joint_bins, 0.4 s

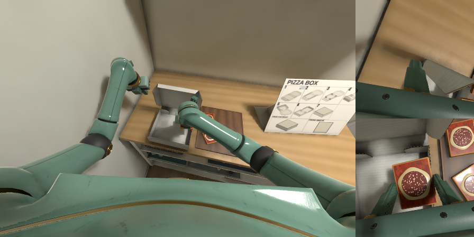R joints 34 10 -60 100 51 -118 104, 431 -28 977, 41 -3 -91, -6 -100 0, 68. L joints 34 10 -12 90 58 -118 57, 561 204 1052, 39 -13 -91, 1 -99 15, 0. Torso joints 487. Base. Camera 97 4 1512, 55 3 -83, 5 -100 0

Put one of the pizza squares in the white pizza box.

139 87 120 76 112 134 149 151 128 128 128 127 127 129 127 1 129 128 128 128
